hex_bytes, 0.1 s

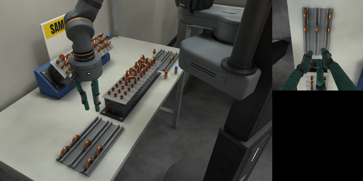R -157 515 604, 1 100 1, -96 2 -30, 31. Base. Camera 678, 0 60 80, 100 0 0

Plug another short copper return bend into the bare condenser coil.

8AD8558DB7FF8108D5C22800800800
